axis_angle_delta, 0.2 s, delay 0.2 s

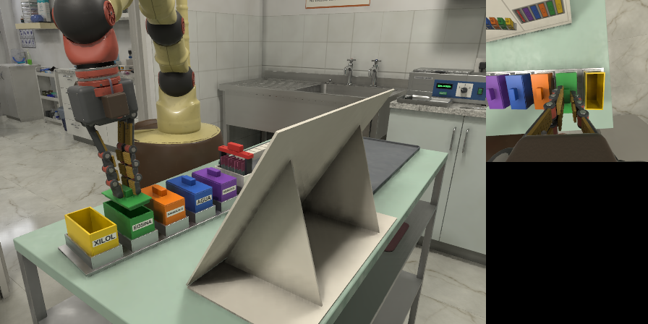R 276 -691 981, 8 6 -99, -44 -89 -9, 13. Base. Camera 654 -1190 1226, -28 90 -32, 95 30 0

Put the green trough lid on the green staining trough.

position: 0.0 0.1 -0.3; rotation: -0.97 -0.13 -0.19 0.2; gripper: 0.7
